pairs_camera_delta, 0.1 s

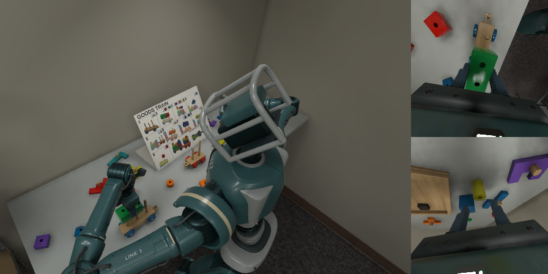R 148 -117 1462, 10 28 96, -95 -25 17, 49. L -283 267 887, -8 74 66, 69 52 -50, 44. Base. Camera 938, 8 -75 -66

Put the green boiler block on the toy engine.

R: position x=+0 y=+0 z=+0 | L: position x=+0 y=+1 z=+1 rotation rx=+0.0 ry=-0.1 rz=+0.0 grip=-9 | base forward=+0 left=+0 turn_left=+0.0
